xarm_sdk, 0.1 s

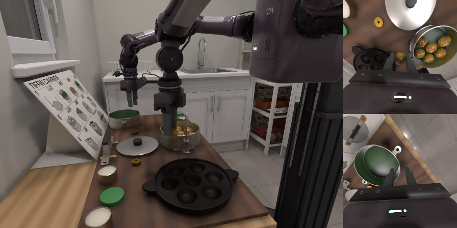R 625 -268 874, 0 0 -100, -43 -90 0, 30. L 435 109 890, 0 0 -100, -41 -91 0, 31. Base. Camera 428 645 1115, 1 -95 -31, -100 0 -2
right.set_servo_cartesian([625.3, -268.4, 874.2, 179.9, 0.1, -25.3])
right.set_gripper_position(232)
left.set_servo_cartesian([435.2, 108.6, 890.0, -179.9, 0.2, -24.4])
left.set_gripper_position(238)
base.move(0.0, 0.0, 0.0)

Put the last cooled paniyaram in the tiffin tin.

right.set_servo_cartesian([625.2, -268.9, 873.9, 180.0, 0.1, -25.4])
left.set_servo_cartesian([441.0, 49.0, 898.7, -179.9, 0.3, -22.0])
left.set_gripper_position(227)
base.move(-0.1, 0.1, 0.0)
